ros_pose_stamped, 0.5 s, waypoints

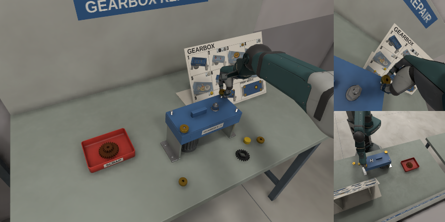R 475 -522 181, 0 0 -100, 61 -80 0, 14, tips 15 27 125, 16 66 125, 6 44 63. Base. Camera 369 170 699, 32 -65 -69, -88 -47 3
pose: {position: {x: 0.4750, y: -0.5215, z: 0.1813}, orientation: {x: 0.947, y: 0.320, z: 0.000, w: 0.002}}
gripper: {position: 0.0137}
thumb: {thumb_x: 0.0154, thumb_y: 0.0267, thumb_z: 0.1246}
index: {index_x: 0.0157, index_y: 0.0664, index_z: 0.1253}
middle: {middle_x: 0.0064, middle_y: 0.0444, middle_z: 0.0631}
base: {forward: 0.0000, left: 0.0000, turn_left: 0.000}

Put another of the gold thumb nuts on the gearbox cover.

pose: {position: {x: 0.4759, y: -0.5220, z: 0.1737}, orientation: {x: 0.947, y: 0.320, z: 0.000, w: 0.002}}
gripper: {position: 0.0000}
thumb: {thumb_x: 0.0164, thumb_y: 0.0342, thumb_z: 0.1223}
index: {index_x: 0.0162, index_y: 0.0594, index_z: 0.1237}
middle: {middle_x: 0.0064, middle_y: 0.0445, middle_z: 0.0631}
base: {forward: -0.0001, left: 0.0000, turn_left: 0.000}
